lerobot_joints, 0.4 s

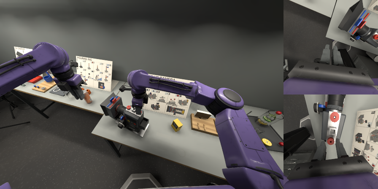R joints 94 20 96 98 -44 -120 -139, 450 -3 1093, -1 0 -100, 98 -22 0, 33. L joints 131 60 66 101 -27 -122 -110, 479 300 1185, 0 0 -100, -18 -98 0, 12. Torso joints 818. Base. Camera 131 -3 1537, 70 -3 -71, -4 -100 0
{"right_j1.pos": 94.4, "right_j2.pos": 20.5, "right_j3.pos": 96.0, "right_j4.pos": 97.5, "right_j5.pos": -43.7, "right_j6.pos": -119.9, "right_j7.pos": -138.9, "right_grip.pos": 35, "left_j1.pos": 130.8, "left_j2.pos": 60.3, "left_j3.pos": 66.4, "left_j4.pos": 101.5, "left_j5.pos": -26.7, "left_j6.pos": -121.8, "left_j7.pos": -109.5, "left_grip.pos": 13, "t1.pos": 818.3, "forward.pos": 0.0, "left.pos": 0.0, "turn_left.pos": 0.0}

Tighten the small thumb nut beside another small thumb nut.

{"right_j1.pos": 90.4, "right_j2.pos": 20.5, "right_j3.pos": 96.9, "right_j4.pos": 98.3, "right_j5.pos": -47.4, "right_j6.pos": -120.0, "right_j7.pos": -146.6, "right_grip.pos": 35, "left_j1.pos": 130.8, "left_j2.pos": 60.3, "left_j3.pos": 66.4, "left_j4.pos": 101.5, "left_j5.pos": -26.7, "left_j6.pos": -121.8, "left_j7.pos": -109.5, "left_grip.pos": 13, "t1.pos": 818.5, "forward.pos": -0.1, "left.pos": 0.0, "turn_left.pos": 0.0}
